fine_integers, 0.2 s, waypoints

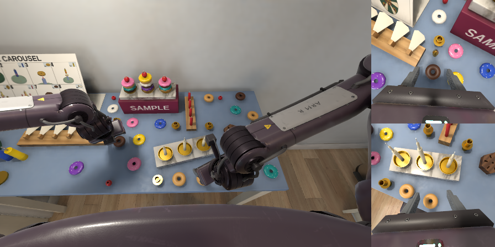R 309 -78 79, 38 19 -91, 44 -90 0, 68. L 456 277 69, 39 15 -91, 38 -93 0, 68. Base. Head -2 56. Camera 126 -1 631, 56 -2 -83, -4 -100 0
30927,-7788,7892,-28970,-6705,-6426,6825,45583,27668,6876,-29383,-5808,-6438,6827,0,0,0,-363,9785

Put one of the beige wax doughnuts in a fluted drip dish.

29342,-7448,6657,-28858,-6983,-6403,6825,45587,27650,6880,-29375,-5799,-6439,6827,2,12,1,-366,9785
